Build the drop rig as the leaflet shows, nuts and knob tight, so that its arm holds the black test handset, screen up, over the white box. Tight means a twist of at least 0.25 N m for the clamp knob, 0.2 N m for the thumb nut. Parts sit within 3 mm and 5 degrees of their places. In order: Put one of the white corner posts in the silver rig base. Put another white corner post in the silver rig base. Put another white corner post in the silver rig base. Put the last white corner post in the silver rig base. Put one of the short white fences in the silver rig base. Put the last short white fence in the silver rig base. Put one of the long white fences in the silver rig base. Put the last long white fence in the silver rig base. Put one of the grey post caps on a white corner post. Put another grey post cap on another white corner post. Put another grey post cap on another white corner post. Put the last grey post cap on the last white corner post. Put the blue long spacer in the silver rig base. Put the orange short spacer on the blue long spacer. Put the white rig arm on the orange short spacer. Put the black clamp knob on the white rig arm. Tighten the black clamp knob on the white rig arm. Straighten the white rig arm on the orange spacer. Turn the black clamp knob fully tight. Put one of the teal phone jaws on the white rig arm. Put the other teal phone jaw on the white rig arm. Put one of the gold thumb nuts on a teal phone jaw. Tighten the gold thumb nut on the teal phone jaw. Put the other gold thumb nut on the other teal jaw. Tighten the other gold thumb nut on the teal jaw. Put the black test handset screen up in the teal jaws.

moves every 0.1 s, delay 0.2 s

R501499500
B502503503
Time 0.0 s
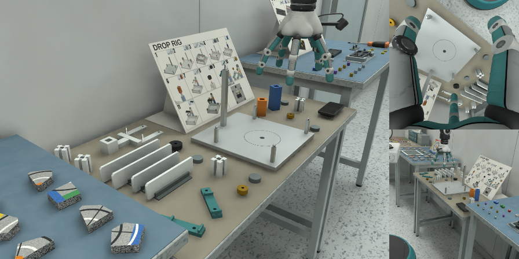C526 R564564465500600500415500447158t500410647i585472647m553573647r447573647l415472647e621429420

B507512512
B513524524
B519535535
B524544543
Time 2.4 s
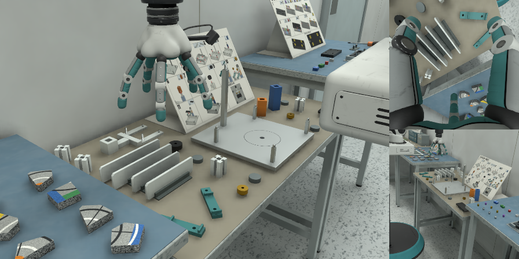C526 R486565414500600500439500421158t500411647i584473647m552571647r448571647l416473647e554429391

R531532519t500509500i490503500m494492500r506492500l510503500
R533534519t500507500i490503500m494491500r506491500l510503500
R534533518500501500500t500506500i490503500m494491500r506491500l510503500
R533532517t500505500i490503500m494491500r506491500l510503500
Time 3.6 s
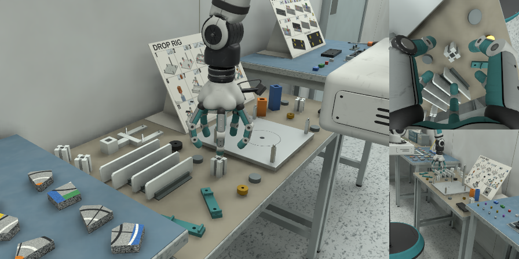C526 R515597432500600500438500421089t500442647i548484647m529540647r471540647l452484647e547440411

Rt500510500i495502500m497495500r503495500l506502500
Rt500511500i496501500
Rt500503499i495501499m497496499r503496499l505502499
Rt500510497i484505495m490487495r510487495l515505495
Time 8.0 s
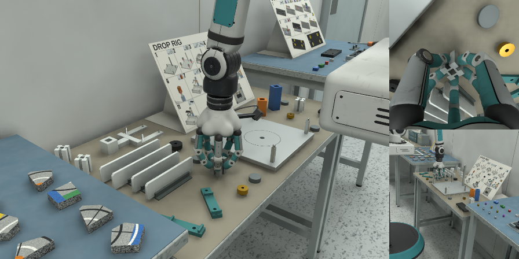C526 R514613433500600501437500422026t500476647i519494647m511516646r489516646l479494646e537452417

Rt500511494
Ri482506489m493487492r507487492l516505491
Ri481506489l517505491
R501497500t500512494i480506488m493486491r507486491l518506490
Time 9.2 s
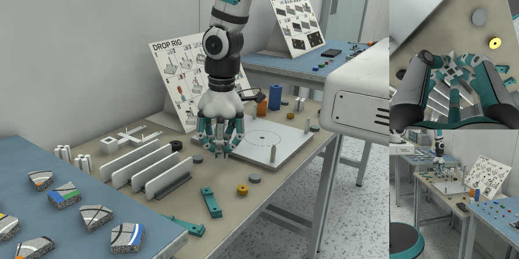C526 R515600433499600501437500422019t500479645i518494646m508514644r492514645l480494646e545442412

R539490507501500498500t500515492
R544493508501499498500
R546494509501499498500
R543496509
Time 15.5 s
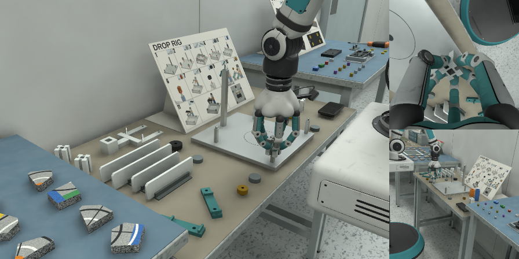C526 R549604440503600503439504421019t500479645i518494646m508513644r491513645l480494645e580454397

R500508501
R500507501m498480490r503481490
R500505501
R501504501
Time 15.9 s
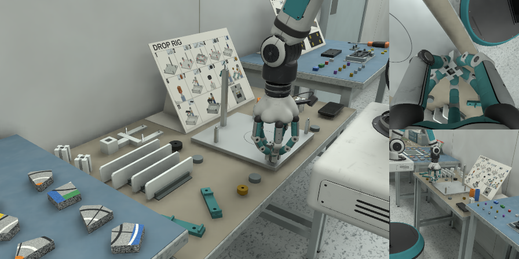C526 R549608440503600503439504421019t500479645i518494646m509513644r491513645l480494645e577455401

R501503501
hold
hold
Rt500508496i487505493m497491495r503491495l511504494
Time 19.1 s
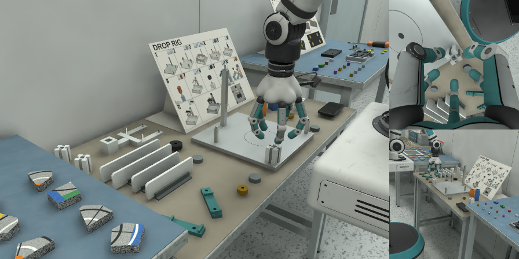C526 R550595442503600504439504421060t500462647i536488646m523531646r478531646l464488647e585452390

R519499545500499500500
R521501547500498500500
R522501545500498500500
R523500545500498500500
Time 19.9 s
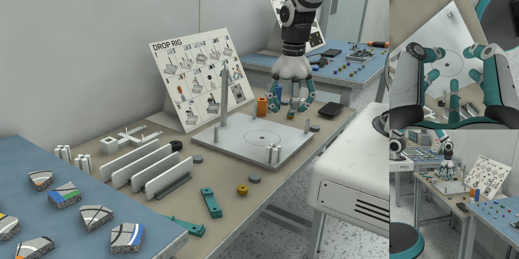C526 R567592478501600501443502418060t500462647i536488646m523531646r478531646l464488647e585456407

R520500545501499500500
R520501545500498500500
R520500545
R521499546501499500500
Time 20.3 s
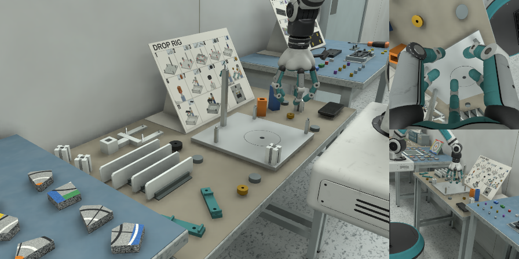C526 R575592498501600501445501417060t500462647i536488646m523531646r478531646l464488647e587462420

R521498547501498500500
R521498545500498500500
R520498543
R519498542500499500500
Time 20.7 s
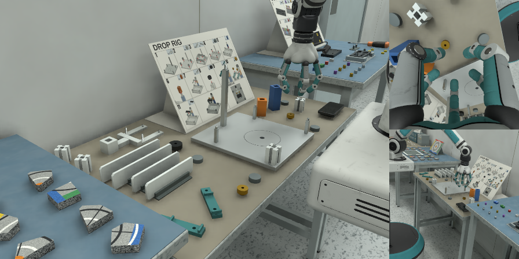C526 R584592519501600500447501415060t500462647i536488646m523531646r478531646l464488647e590470433

R518500540501498500500
R514508530
R508515519
R504515509500500500500
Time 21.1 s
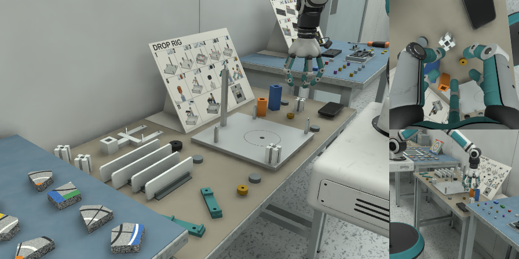C526 R592593537500600500449500414060t500462647i536488646m523531646r478531646l464488647e593482445

R501510502
R500505499
R500500499501500500500
hold
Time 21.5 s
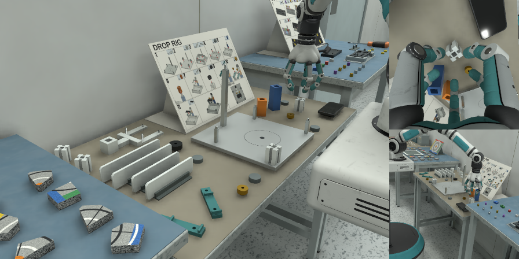C526 R593599541500600499449500414060t500462647i536488646m523531646r478531646l464488647e594489451

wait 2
R500499498
R500501498
R501504498
R502510498
R504517498
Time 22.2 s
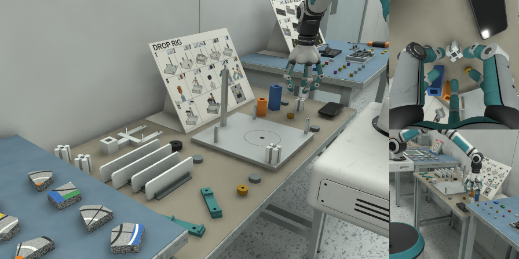C526 R593599541500600500449500414060t500462647i536488646m523531646r478531646l464488647e594489451

R504521497
R504522497500501501500
R503519497
R502513498
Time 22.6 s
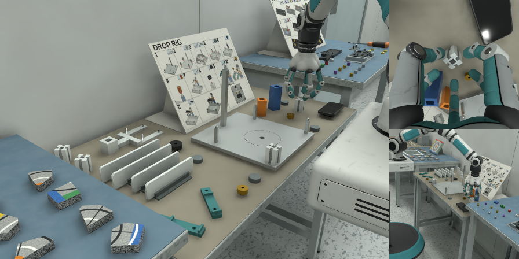C526 R594606541500600500449500414060t500462647i536488646m523531646r478531646l464488647e595492453

R501507499
hold
R500499499
hold
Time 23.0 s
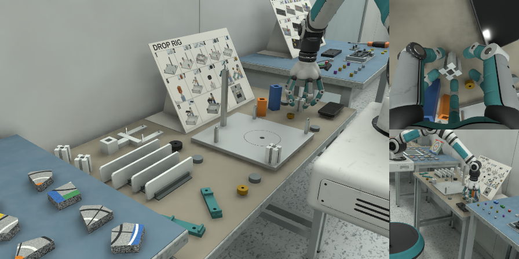C526 R595613540499600500448499414060t500462647i536488646m523531646r478531646l464488647e595495455

hold
hold
hold
R499498498
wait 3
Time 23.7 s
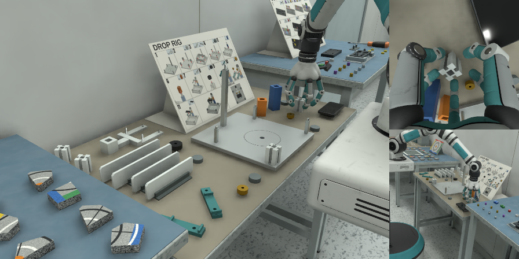C526 R595613540499600500448499414060t500462647i536488646m523531646r478531646l464488647e595495454

Rt500503500i498501500m498498500r501497500l503501500
Rt500505500i496501500m497497500r502496500l505502500
Rm497497500
Rt500505500i496501500m498496500r503497500l505502500
Rt500505500i496501500m498496500r503497500l505502500
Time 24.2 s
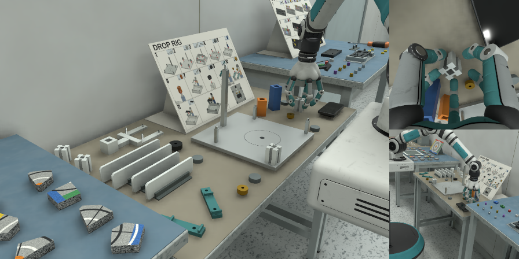C526 R595613540499600500448500414054t500466647i534489646m521529646r479528646l467489647e595495454

Rt500505500i496501500m498496500r503497500l505501500
Rt500505500i496501500m497497500r502496500l505501500
Rt500505500i496501500m497497500r502496500l505501500
Rt500505500i496501500m497497500r502496500l505502500
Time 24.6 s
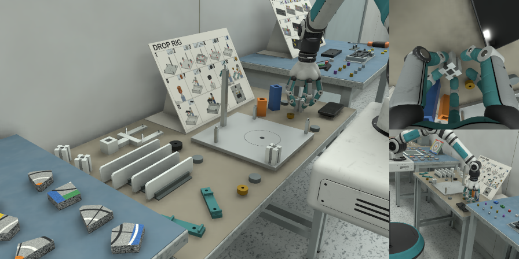C526 R595613540499600500448500414043t500472647i529490646m518524646r483525646l473491647e595495454

Rt500505500i496501500m497496500r503496500l505502500
Rt500505500i496501500r503496500l505502500
Rt500505500i496502500m497496500r503496500l505502500
Rt500499500i496502500m501500500r501498500l500500499
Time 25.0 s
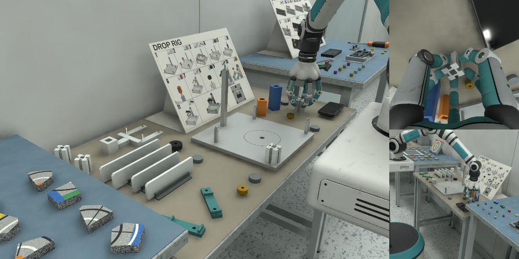C526 R595613540499600500448500414034t500477647i526491646m515521647r485521646l477493647e595495454

Rt500499499i496502500r500500499
Ri496501500m500500499r500500499
Rt500502499i499500500m499499499r501498499l502500499
Rt500508497i492502496m493491496r507491496l511503496
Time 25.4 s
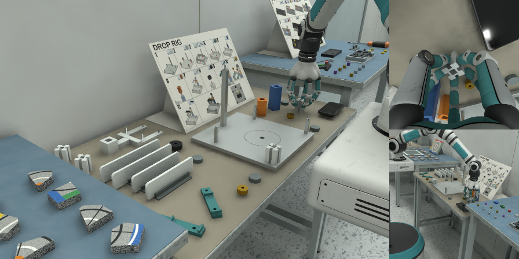C526 R595613540499600500448500414034t500477647i522493647m516521647r486520647l477493647e595494454

R500496499t500515494i484505491m488484491r512483491l520506490
R500490498t500518491i478507486m485480487r514480487l524508486
R499480498i477507486m489482489l522506487
R499470498t500510494i485502492m497492495r504490494l514504492
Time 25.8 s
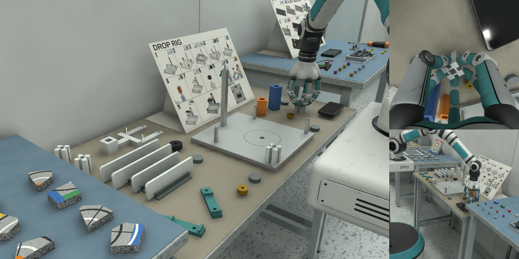C526 R595611540499600500448500414020t500481646i520496645m509515644r492515644l482494645e595494454

R499463497t500510495i486502493m498492496
R497462496l514505492
R490467493500501500500
R479477486501502499500
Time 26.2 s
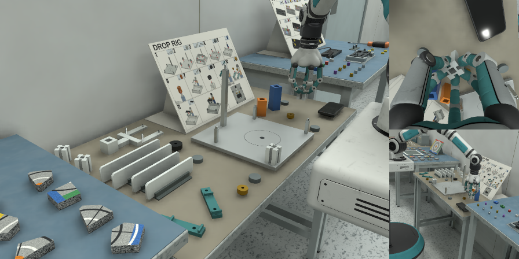C526 R595599539499600500448500414020t500481646i520495645m509516643r492515644l482494645e595488450

R469485477501503499500
R462491470500503500500i485501492r503489494
R460495467500503500500
R460497468501503500500
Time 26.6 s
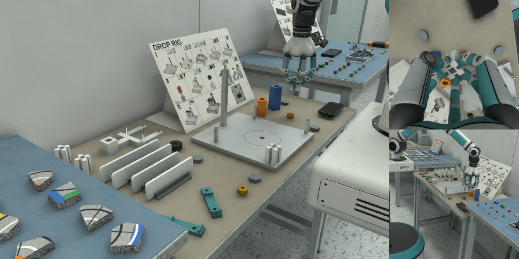C526 R584590532500600501446501416020t500481646i520495645m509515643r492515644l482494645e591480443

R460498468501504499500t500511494i484502492m497491496r503488494l515505491
R460498467500504499500t500512493i483502491m496490495r504487493l517505490
R461498469500503500500r503487493
R464499472500503500500t500513493i482502490m496489494r504486492
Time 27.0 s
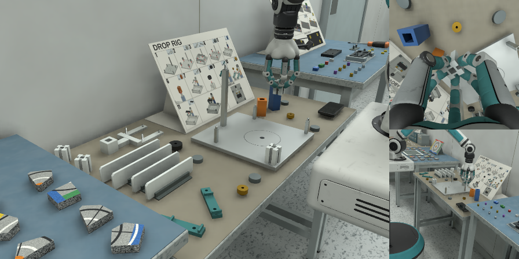C526 R564590517502600502441503420020t500481646i520495645m509515644r492515644l482494645e582470432

R470502481t500514492i481502489m495488493r504485491l519506488
R479505492500501500500t500510495i485501493m498492497r501488495l514505492
R488506501
R494505504
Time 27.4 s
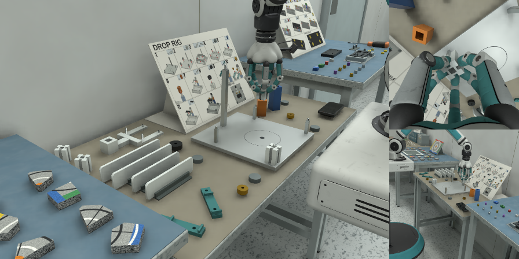C526 R552590509503600503438504421020t500481646i520495645m509515643r492515644l482494645e578468428

R498503503500500501500t500511494m498492496
hold
R501499500
hold
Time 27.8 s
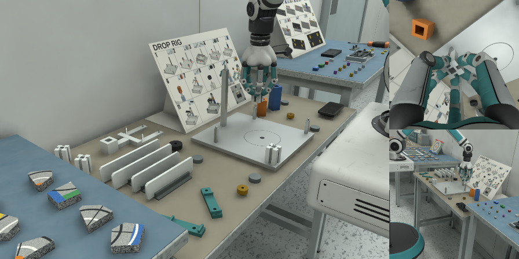C526 R549592510502600503438503422020t500481646i520495646m509515644r491515644l482494645e576470430

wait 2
R499501500
R498502501501499499500i485500492m499493496r501488494l515505491
R498504503501498498500
R498505504501498499500
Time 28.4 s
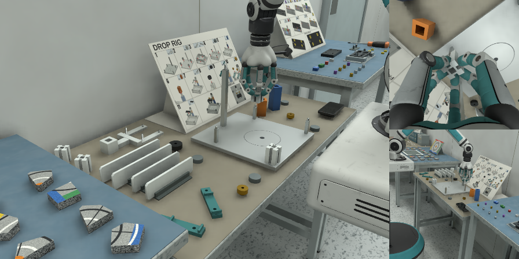C526 R549593510502600503438504422020t500481646i520495646m509515644r491515644l482494645e576470431

R499506502501499499500
R500506500
R500506499m499493498r500488495l515506491
R500505500
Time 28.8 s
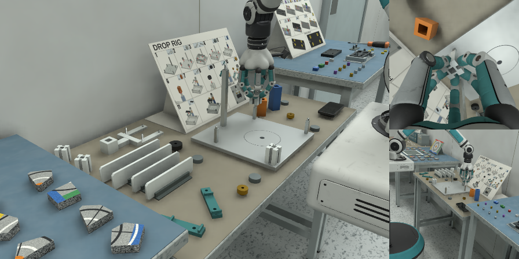C526 R548596512504600504440506420020t500481646i520495645m509515643r491514644l482494645e574472432

hold
hold
hold
R501499499
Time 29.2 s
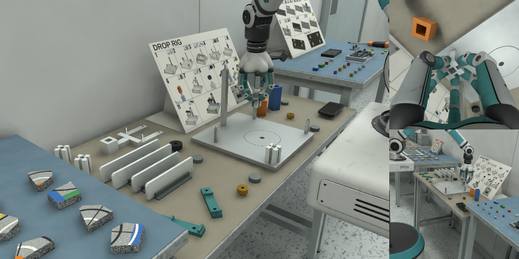C526 R548598512504600504440506420020t500481646i520495645m509515644r491515644l482494645e574473433

R501499498
R500499498501501501500
R500500498
hold
R501501498
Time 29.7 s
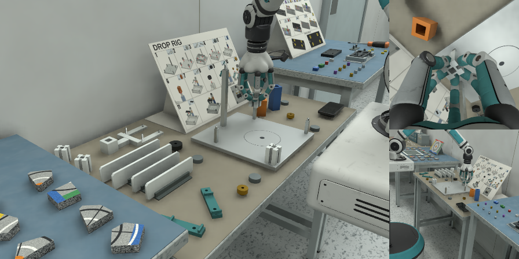C526 R548598512503600505439506421020t500481646i520495645m509515644r491515644l482494645e574473433

R501502499i485500493m500494497r499487494
R501503499
R500503499
R500502500
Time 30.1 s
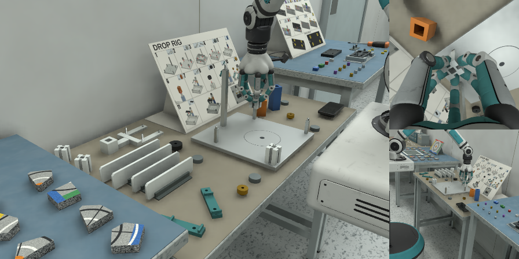C526 R548599511503600505439506421020t500481646i520495645m509515644r491514644l482494645e574473433

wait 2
Rt500512493m500495498l516506490
hold
R500499499
R501501499
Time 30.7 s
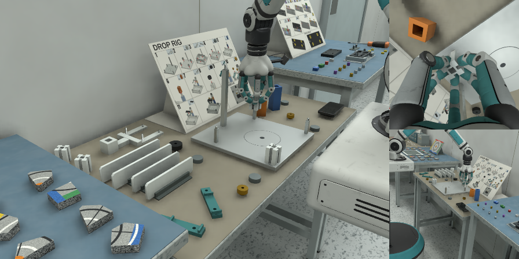C526 R548600511503600505439506421020t500481646i520494646m509515644r491514644l482494645e574473434

R501504499
R501507499
R501509499
R501510498
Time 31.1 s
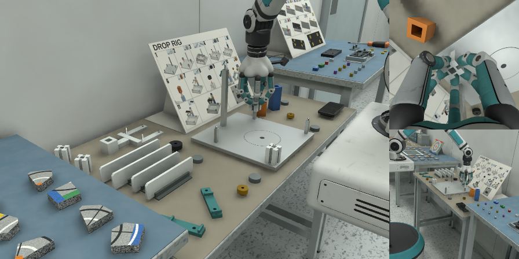C526 R548601511503600505439506421020t500481646i520495646m509515644r491514644l482494645e574474434

R501510498
R501509499
R501509499t500514492i483500491m499493497r500486493l518506488
R501507499t500512493i485499493m500495499r498488495l516505490
